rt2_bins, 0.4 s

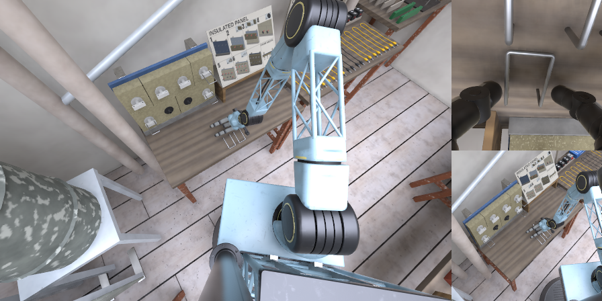R 651 274 35, 41 41 -81, -69 73 3, 53, tips 0 -39 176, 30 125 157, 0 37 178, -30 125 157. Base. Camera 0 211 1016, 41 6 -91, 14 -99 0

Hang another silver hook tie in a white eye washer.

0 128 128 122 128 128 128 166 128 129 127 128 128 128 128 128 128 128 128 128 128 128 128
